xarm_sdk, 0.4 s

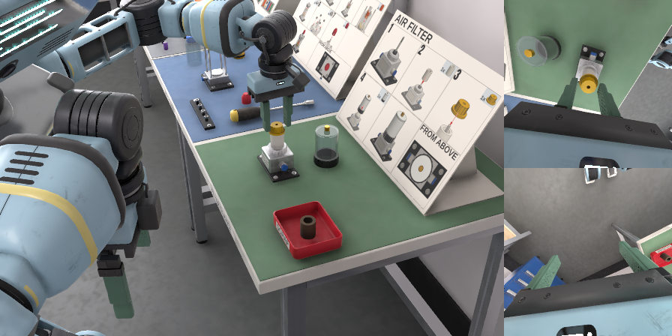R 380 -207 263, 0 0 -100, 0 100 0, 110. L 564 383 117, 0 1 -100, -92 -39 0, 38. Base. Camera 558 -724 774, -4 82 -57, 100 1 -5
right.set_servo_cartesian([379.7, -206.7, 263.3, 180.0, 0.0, 180.0])
right.set_gripper_position(850)
left.set_servo_cartesian([564.2, 382.7, 117.4, -179.8, 0.3, -67.0])
left.set_gripper_position(294)
base.move(0.0, 0.0, 0.0)

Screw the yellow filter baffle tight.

right.set_servo_cartesian([379.6, -206.6, 263.4, 180.0, 0.0, 180.0])
left.set_servo_cartesian([564.3, 382.8, 117.3, -179.6, 0.1, -14.5])
base.move(0.1, 0.0, 0.0)
